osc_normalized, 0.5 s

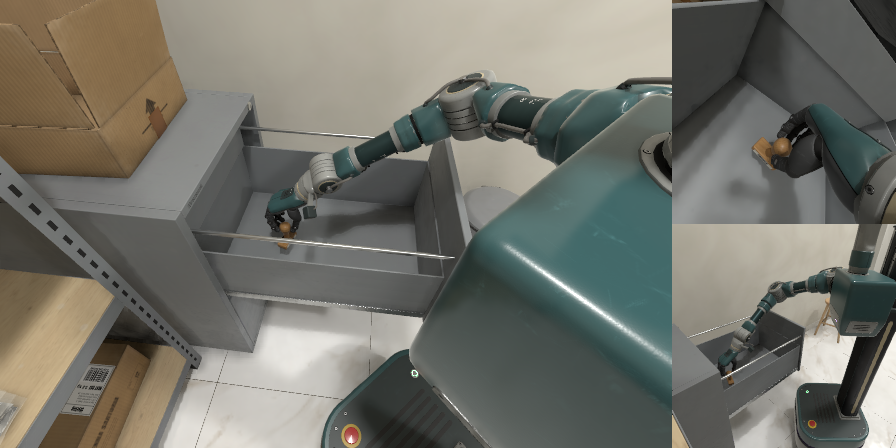R 590 -26 472, 3 4 -100, 71 70 5, 26, tips 15 24 125, 21 65 126, 4 66 126, -12 60 122, -28 62 109. Camera 88 204 1113, 50 -41 -76, -62 -78 2

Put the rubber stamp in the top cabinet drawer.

[-0.002, -0.001, -0.220, 0.000, 0.000, 0.000, 0.77, 0.006, 0.017, -0.003, 0.000, 0.000, 0.000, 0.000, 0.000, 0.000, 0.000, 0.000, 0.000, 0.000, 0.000, 0.000]
